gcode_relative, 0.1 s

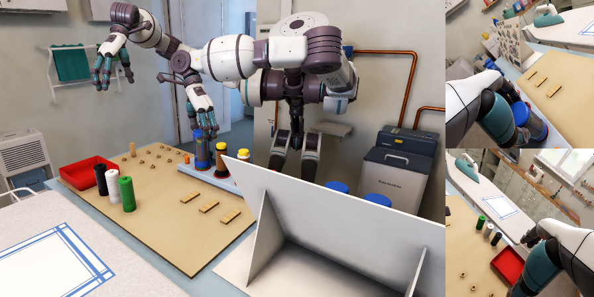R 664 -542 329, 0 0 -100, 100 0 0, 119, tips 21 -13 152, 30 130 154, 6 130 154. L 657 -221 164, 1 0 -100, -53 -85 0, 47, tips 19 -23 153, 29 -91 154, 5 -89 154. Base. Camera 1444 192 479, -85 -36 -38, -38 92 -2

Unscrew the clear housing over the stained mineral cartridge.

T2 G91 G1 X0.0 Y0.0 Z0.0 A0.0 B0.0 C0.0 S32.5
T2 M100 (thumb) -4.1 17.5 5.0
T2 M100 (index) 0.3 -10.8 2.6
T2 M100 (middle) -0.9 -4.6 1.1
